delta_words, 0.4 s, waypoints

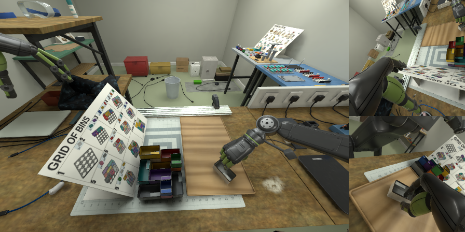R 229 497 207, -14 99 -8, -88 -16 -45, 3, tips 15 33 124, 16 60 125, 7 43 74, -10 41 66, -22 39 60. L -350 154 279, 0 100 0, -69 0 -72, 96, tips 15 12 123, 21 -106 124, 4 -106 125, -13 -107 122, -28 -104 102. Base. Camera 541, 0 69 72, 100 0 0

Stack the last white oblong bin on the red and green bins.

R right 0 close 3t500504500i500495500m500500500r500500500l500500499 L right 0 B500500500
